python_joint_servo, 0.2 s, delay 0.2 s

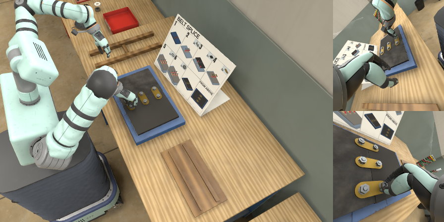R joints 147 28 -118 115 126 -87 173, 444 -34 914, 0 0 -100, 70 -72 0, 6, tips 13 26 105, 14 51 105, 6 38 53. L joints 119 106 -93 125 143 -64 -10, 426 248 1000, 0 -1 -100, -43 90 -1, 17, tips 13 -19 104, 13 -61 105, 5 -37 62. Torso joints 155. Base. Camera 287 -716 1887, 25 50 -83, 90 -44 0
right.servo_j([2.571, 0.483, -2.056, 2.003, 2.193, -1.518, 3.020])
right.gripper.move(0.006)
right.move_thumb(0.013, 0.026, 0.105)
right.move_index(0.014, 0.051, 0.105)
right.move_middle(0.006, 0.038, 0.053)
left.servo_j([2.071, 1.842, -1.618, 2.189, 2.499, -1.109, -0.174])
left.gripper.move(0.017)
left.move_thumb(0.013, -0.019, 0.104)
left.move_index(0.013, -0.061, 0.105)
left.move_middle(0.005, -0.037, 0.062)
torso.move(0.155)
base.move(0.000, 0.000, 0.000)

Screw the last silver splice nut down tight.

right.servo_j([2.569, 0.484, -2.055, 2.000, 2.191, -1.516, 3.015])
right.gripper.move(0.013)
right.move_thumb(0.012, 0.021, 0.104)
right.move_index(0.014, 0.056, 0.105)
left.servo_j([2.070, 1.843, -1.618, 2.189, 2.500, -1.109, -0.175])
left.move_thumb(0.013, -0.018, 0.104)
left.move_index(0.013, -0.060, 0.105)
left.move_middle(0.005, -0.036, 0.062)
